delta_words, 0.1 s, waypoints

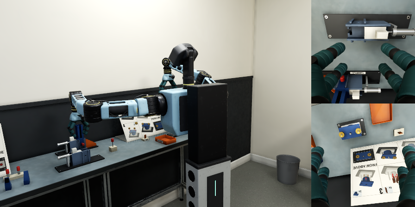R 87 219 1808, 0 100 0, -89 0 -46, 112, tips 19 -66 131, 19 66 131, -19 66 131, -19 -66 131. L -469 398 1367, 0 100 0, -78 0 -62, 52, tips 19 34 131, 19 -34 131, -19 -34 131, -19 34 132. Base. Camera 579, -1 17 99, 100 4 0

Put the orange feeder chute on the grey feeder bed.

R right 1 away 1 L right 24 up 2 away 13 tipaway 0 open 4t500502500i500498500m500498500r500502500
